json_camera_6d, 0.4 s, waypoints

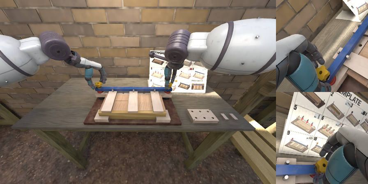R 184 -52 557, 1 80 59, 47 -53 70, 53, tips 21 21 153, 30 95 154, 6 94 154. L -241 -52 558, 0 80 59, -46 53 -71, 53, tips 21 -21 153, 30 -95 154, 5 -95 154. Camera 423, 0 -80 -60
{"right": {"position": [0.184, -0.052, 0.557], "rotation": [-0.880, -0.273, 0.389, 0.475, -0.528, 0.704], "gripper": 0.053, "thumb": [0.021, 0.021, 0.153], "index": [0.030, 0.095, 0.154], "middle": [0.006, 0.094, 0.154]}, "left": {"position": [-0.241, -0.052, 0.558], "rotation": [0.889, 0.270, -0.371, -0.459, 0.530, -0.714], "gripper": 0.053, "thumb": [0.021, -0.021, 0.153], "index": [0.030, -0.095, 0.154], "middle": [0.005, -0.095, 0.154]}}

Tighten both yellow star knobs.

{"right": {"position": [0.184, -0.052, 0.556], "rotation": [-0.979, 0.120, -0.162, -0.202, -0.584, 0.787], "gripper": 0.053, "thumb": [0.021, 0.021, 0.153], "index": [0.030, 0.094, 0.154], "middle": [0.006, 0.094, 0.154]}, "left": {"position": [-0.241, -0.054, 0.558], "rotation": [0.976, -0.127, 0.176, 0.217, 0.588, -0.779], "gripper": 0.053, "thumb": [0.021, -0.021, 0.153], "index": [0.029, -0.095, 0.155], "middle": [0.005, -0.095, 0.154]}}
